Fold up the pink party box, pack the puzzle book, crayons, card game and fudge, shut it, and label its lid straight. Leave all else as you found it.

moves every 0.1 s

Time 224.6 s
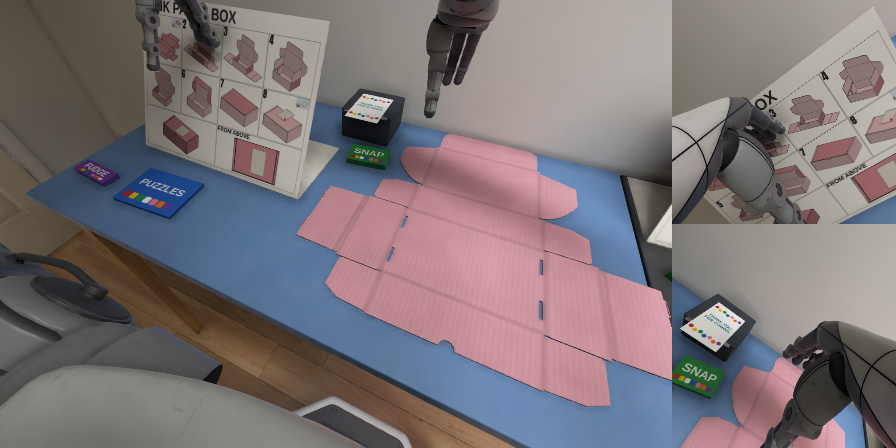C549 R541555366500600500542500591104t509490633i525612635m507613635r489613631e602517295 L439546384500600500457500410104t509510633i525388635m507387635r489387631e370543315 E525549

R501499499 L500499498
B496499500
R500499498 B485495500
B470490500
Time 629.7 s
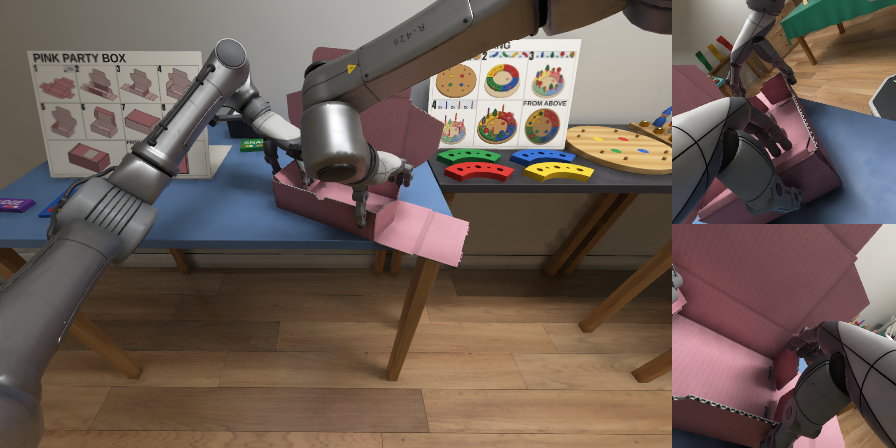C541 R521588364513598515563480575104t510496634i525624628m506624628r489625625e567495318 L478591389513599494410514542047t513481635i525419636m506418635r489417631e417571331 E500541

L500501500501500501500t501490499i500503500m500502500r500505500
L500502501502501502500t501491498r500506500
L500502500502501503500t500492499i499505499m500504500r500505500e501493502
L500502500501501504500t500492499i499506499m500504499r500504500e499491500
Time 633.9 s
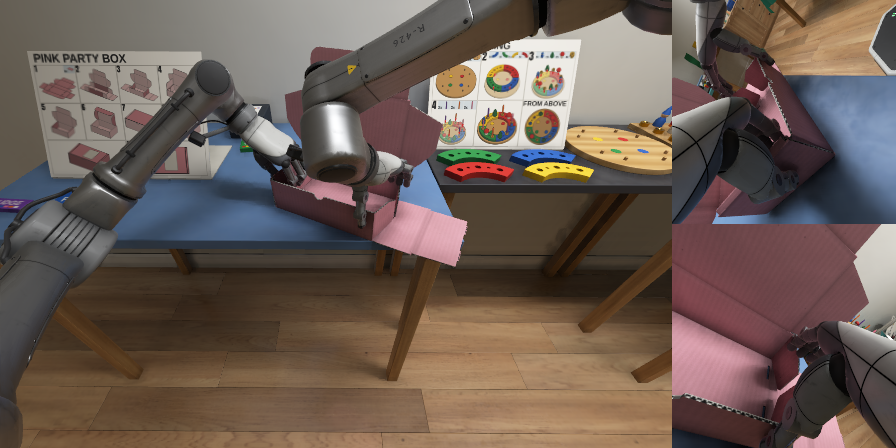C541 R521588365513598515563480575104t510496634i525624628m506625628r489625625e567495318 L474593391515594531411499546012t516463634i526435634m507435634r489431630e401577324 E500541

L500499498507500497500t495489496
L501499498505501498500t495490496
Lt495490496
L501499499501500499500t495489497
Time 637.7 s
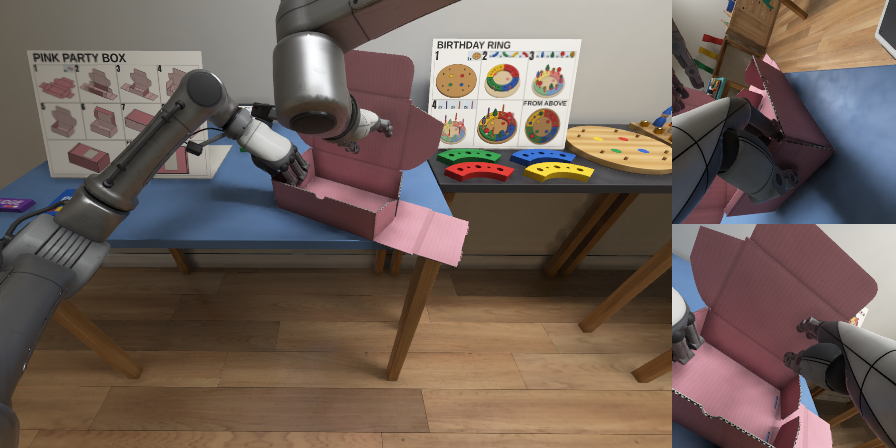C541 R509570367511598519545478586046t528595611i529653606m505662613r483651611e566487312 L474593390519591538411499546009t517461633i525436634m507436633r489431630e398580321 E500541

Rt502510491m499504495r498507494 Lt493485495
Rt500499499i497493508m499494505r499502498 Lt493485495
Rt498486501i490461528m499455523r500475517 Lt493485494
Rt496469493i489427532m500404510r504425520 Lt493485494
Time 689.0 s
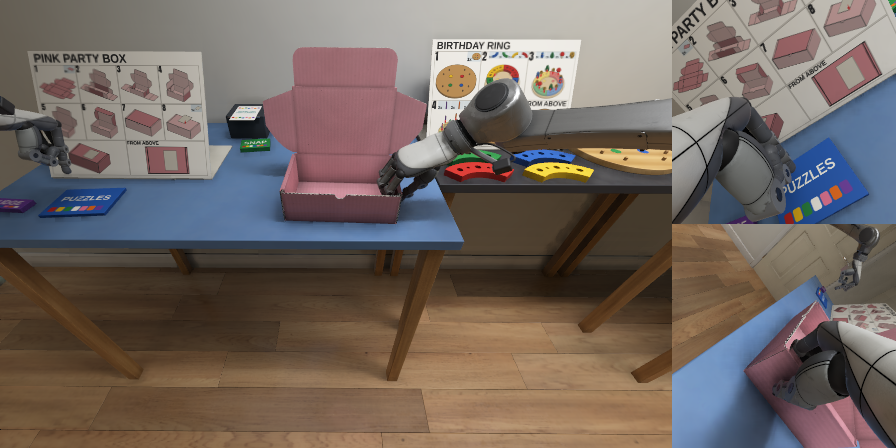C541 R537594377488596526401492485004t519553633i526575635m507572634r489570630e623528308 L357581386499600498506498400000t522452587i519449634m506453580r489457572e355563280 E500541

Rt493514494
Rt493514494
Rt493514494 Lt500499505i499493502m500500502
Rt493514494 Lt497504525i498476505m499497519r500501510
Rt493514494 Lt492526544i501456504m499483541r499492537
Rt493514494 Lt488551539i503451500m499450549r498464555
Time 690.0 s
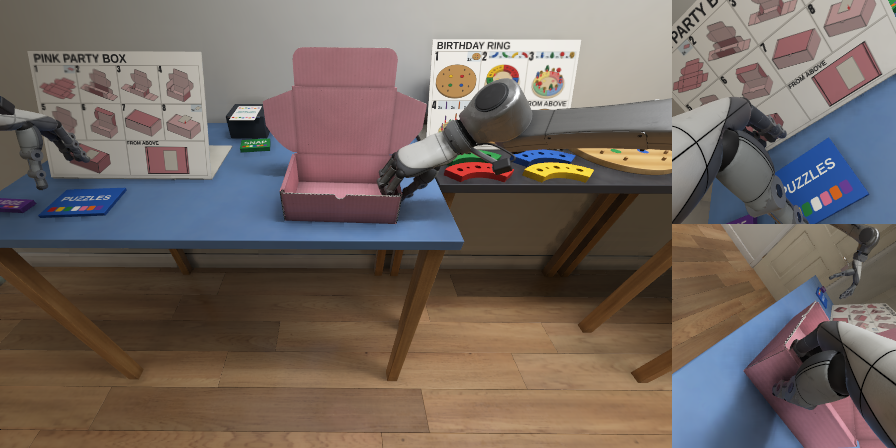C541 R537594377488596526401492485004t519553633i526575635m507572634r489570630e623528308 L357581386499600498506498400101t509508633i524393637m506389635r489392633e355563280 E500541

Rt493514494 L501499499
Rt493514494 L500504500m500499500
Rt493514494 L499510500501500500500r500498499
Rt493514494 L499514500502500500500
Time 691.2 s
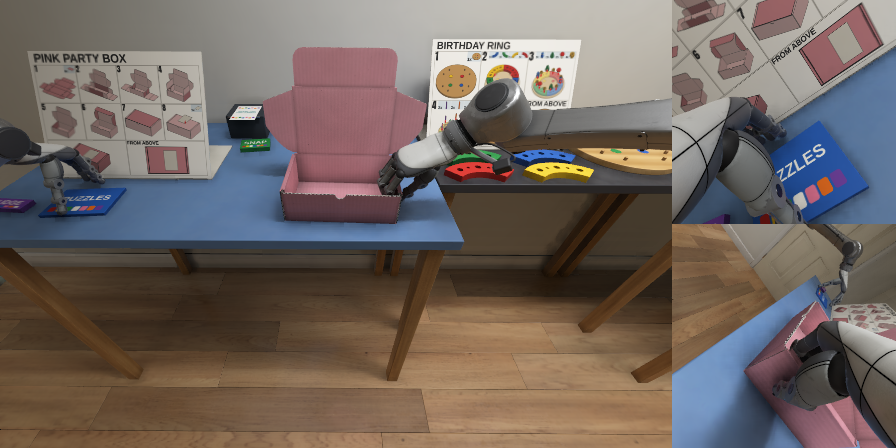C541 R537594377488596526401492485004t519553633i526575635m507572634r489570630e623528308 L356598388500600501505501400104t509510633i525393636m506387635r489387631e355571277 E500541

Rt493514493
Rt493514493
Rt493514494
Rt493514494
Rt493514494 L501500498501499500500
Rt493515493 L500501497
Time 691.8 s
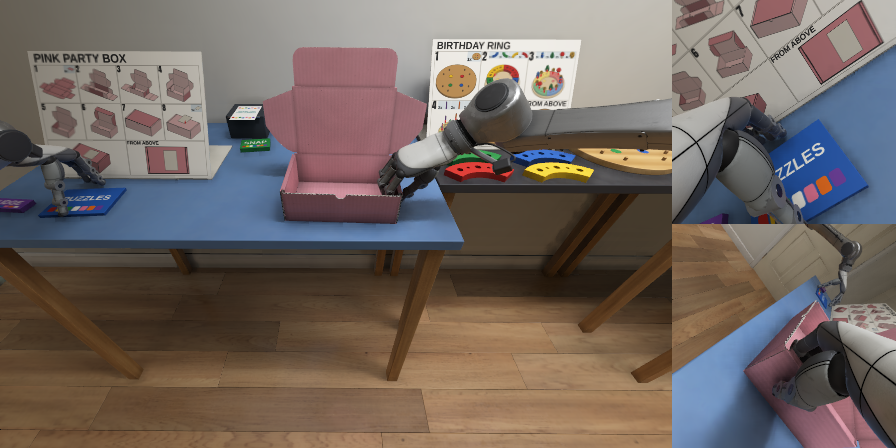C541 R537594377488596526401492485004t519552633i526574635m507572634r489570630e623528308 L356598388500600502505502400104t509510633i525393636m506387635r489387631e355572276 E500541

Rt493515493 L500502498
Rt493515493 L501502499
Rt493514494 L501502499
Rt493514494 L501502499
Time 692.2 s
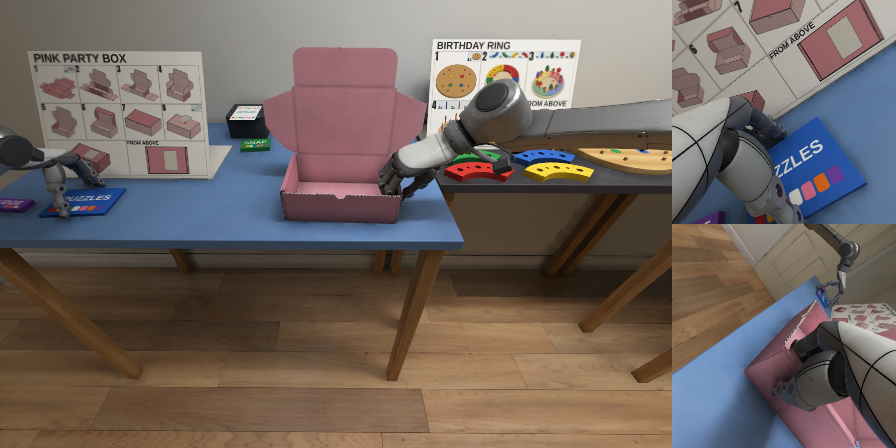C541 R537594377488596526401492485004t519552633i526574635m507572634r489570630e623528308 L356600388500600502506502400104t509510633i525393636m506387635r489387631e354573276 E500541

Rt493514494 L501501499
Rt493515493 L501501499
Rt493515493 L501501499
Rt493515493 L501501499
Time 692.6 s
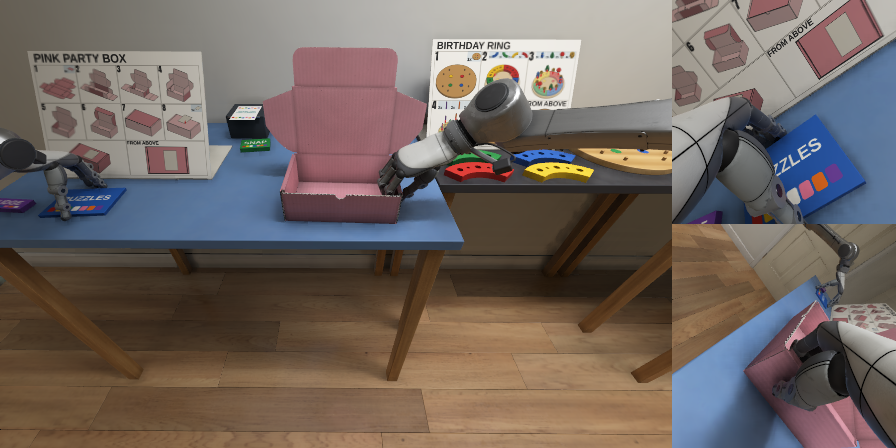C541 R537594377488596526401492485004t519553633i526574635m507572634r489570630e623528308 L356601388500600502506502400104t509510633i525393636m506387635r489387631e354573276 E500541

Rt493514494 L501501499i500494498
Rt493514494 L501502499
Rt493514494 L501499499i500493498
Rt493515493 Li500496499
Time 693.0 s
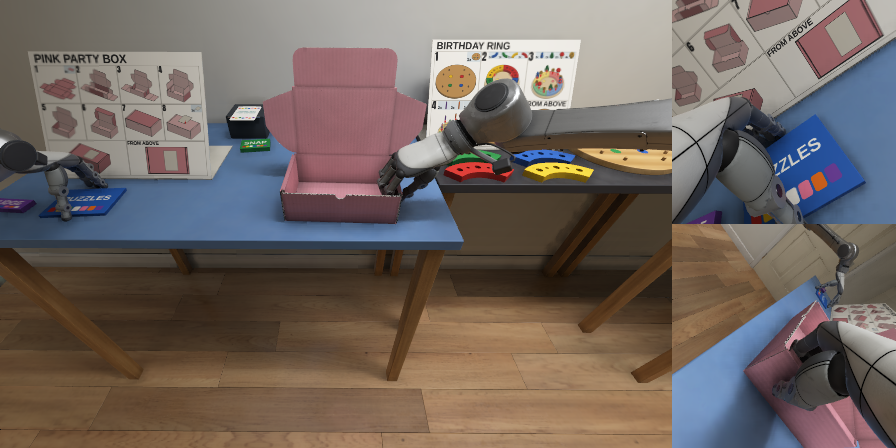C541 R537594377488596526401492485004t519552633i526574635m507572634r489570630e622528308 L356601388500600502506502400104t509510633i524390635m506387635r489387631e354574276 E500541

Rt493515493
Rt493515493
Rt493514494 Li500501500m501501501
Rt493514494
Rt493514494 Lt501495501i500503501m500504501r500503500
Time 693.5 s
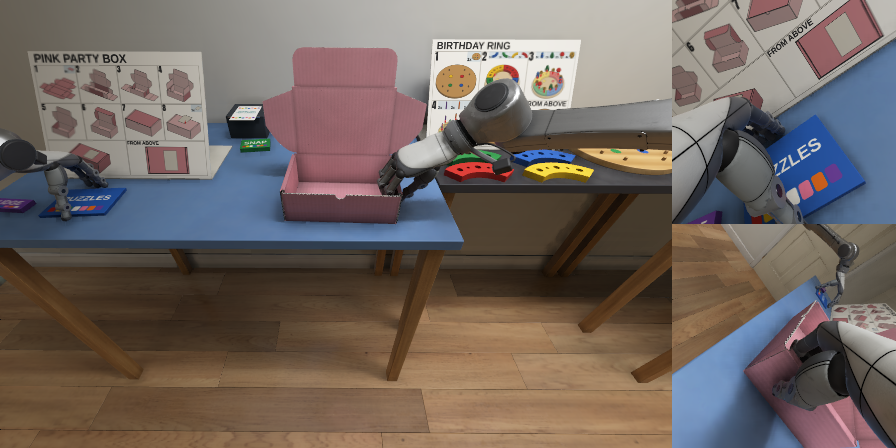C541 R537594377488596526401492485004t519552633i526574635m507572634r489570630e623528308 L356601388500600502506502400104t509510633i525388635m506387635r489387631e354573276 E500541

Rt493515494 Lt501493501i500506501m500505500r500505500
Rt493515493r501499500 Li500507501r500505500
Rt493515493m499495498 Lt501495500m500505500r500505500
Rt493515493 Lt500501500i500498500m500505500r500505500
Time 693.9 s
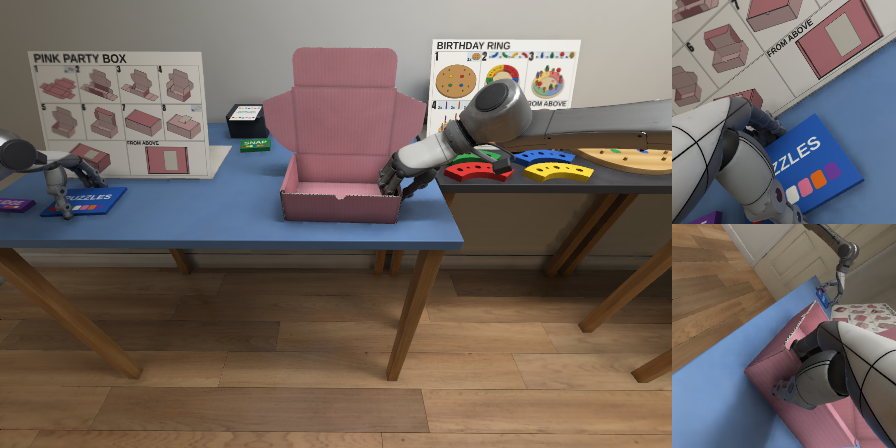C541 R537594377488596526401492485004t519553633i526574635m507572634r490570631e622528308 L356601388500600502506502400099t509506633i525393635m506390635r489393631e354573276 E500541

Rt493514494 Lm500506500r500505500
Rt493514494 L501500499m500506500r500501500
Rt493514493m500495498 Lt500499500m500506500
Rt493515493 Lt500492502i500503501m500502501r500502500
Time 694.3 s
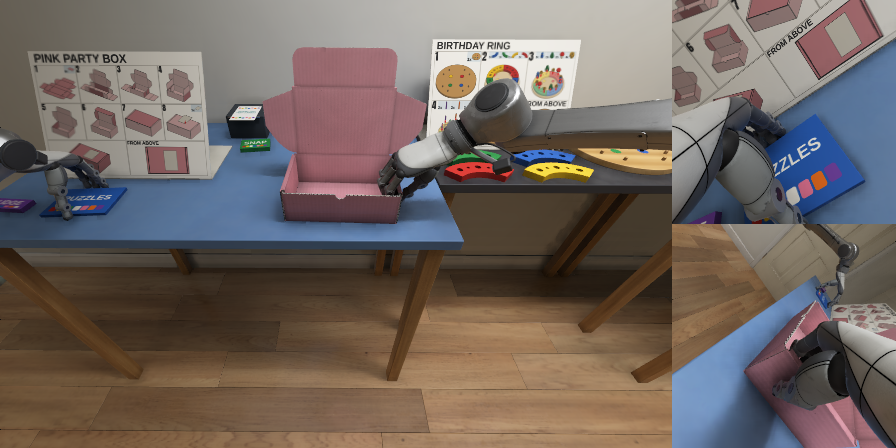C541 R537594377488596526401492485004t519553633i526574635m507572634r490570631e622528308 L356601388500600502506502400100t509508633i525390636m506394635r489395631e354574276 E500541

Rt493514493 Lt501481503i500509502m500505501r500503501
Rt493514493 Lt501471503i499514503m500508501r500505501
Rt493514493 Lt501471502i499513502m500510500
Rt493514494 Lt500472501
Rt493514494 L500500499t500472501
Rt493514494 Lt500472501
Rt493515494 Lt500472502
Rt493515494 Lt500472502
Rt493515493 Lt500472502
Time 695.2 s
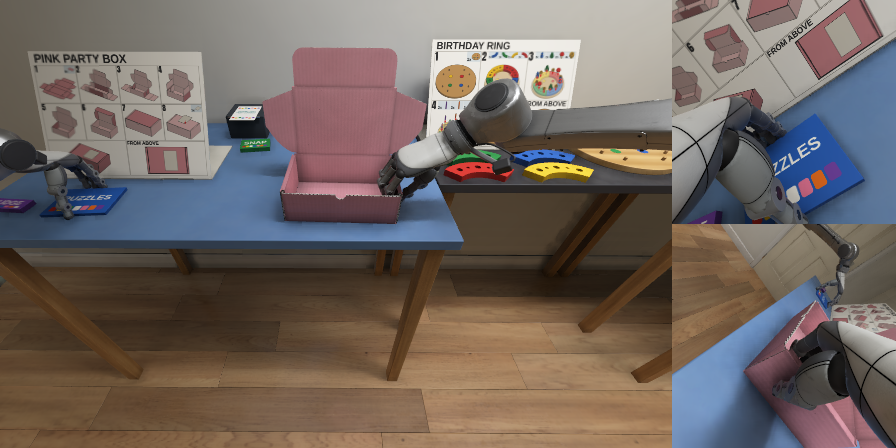C541 R537594377488596526401492485004t519553633i526574635m507572634r490570631e622528308 L356601388500600502506502400095t510505634i525394636m506394635r489396631e354573276 E500541

Rt493515493 Lt500472501
Rt493515493 Lt500472501
Rt493514493 L501499499t500472501
Rt493514493 L500497499t500473502
Rt493514493 L500494499t499473502
Rt493514494 L501491499t499473501
Rt493514494 L502490498t499473501i500513502
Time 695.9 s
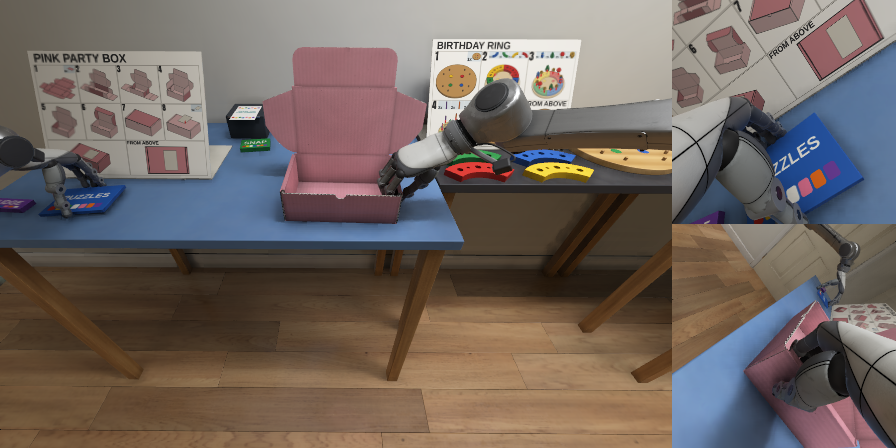C541 R537594377488596526401492485004t519552633i526574635m507572634r490570631e623528308 L356599388500600502506502400095t510504634i525394636m506394635r489398632e354573276 E500541

Rt493514494 L503489498t499473501
Rt493515494 L504488499t499474501
Rt493515494 L504489499t500481499i499511500m500507500r500502500
Rt493515494 L504489498t499487497i499510498m500508500
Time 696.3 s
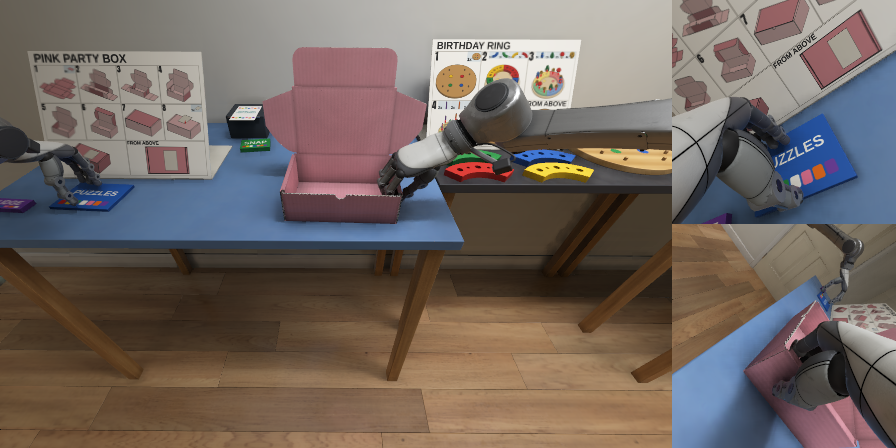C541 R537594377488596526401492485004t519552633i526574635m507572634r490570631e623528308 L357595387500600502506502400056t514478635i524408638m506404635r489400632e354571276 E500541

Rt493515493 L501499499t500500498i500486497m500501500r500500499
Rt493515493 Lt500500499i501485498m500502500r500502499
Rt493515493r500498500 Lt500501500i501491498m500504500r500504500
Rt493514493 L500499499t500500501i500502499r500505500
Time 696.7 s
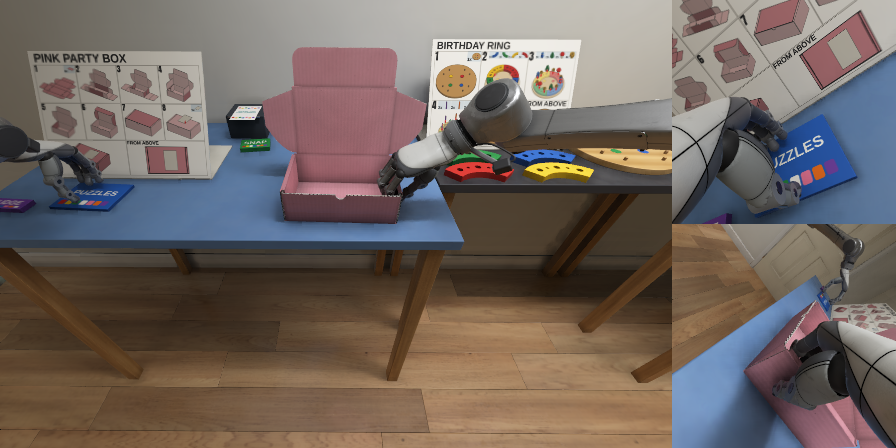C541 R537594377488596526401492485004t519553633i526574635m507572634r490570631e623528308 L357595387500600502506502400055t514475634i525398636m506409635r489403631e354571276 E500541

Rt493514493 Lt500500501i500504500m500505500r500505500
Rt493514493r499497499 Lt500499500i500506500m500505500r500505500
Rt493515494 Lt500498500i500506500m500505500r500505500
Rt493515494 Lt500497500i500505500m500505500r500505500
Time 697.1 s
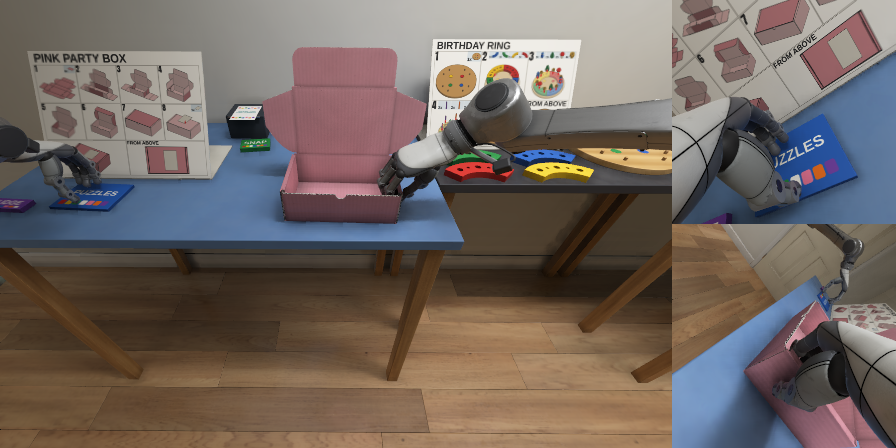C541 R537594377488596526401492485004t519552633i525574635m507572634r489570631e623528308 L357595387500600502506502400047t515474634i525405635m506415635r489410631e354571276 E500541

Rt493515494 Li500506500m500505500r500505500
Rt493515493 Lt500498500i500506500m500505500r500505500
Rt493515493 Lt500497500i500505500m500505500r500505500
Rt493515493 Li500505500m500505500r500505500
